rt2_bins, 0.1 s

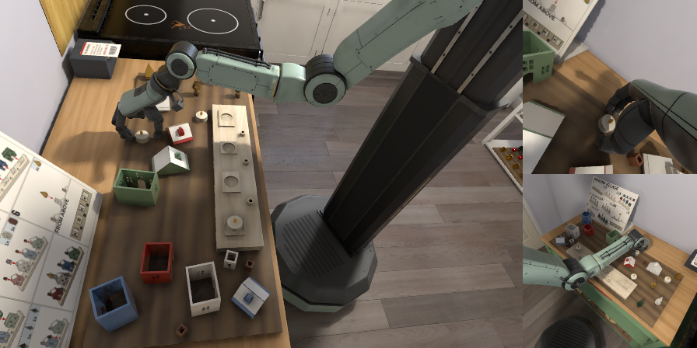R 665 -340 34, 0 0 -100, 92 -39 0, 56, tips 19 19 149, 31 94 150, 8 94 150, -13 49 79. Base. Camera 765 324 695, -41 -47 -78, -86 49 15

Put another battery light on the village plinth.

0 128 128 128 128 128 128 136 128 130 128 128 126 128 128 126 128 128 128 128 128 128 128
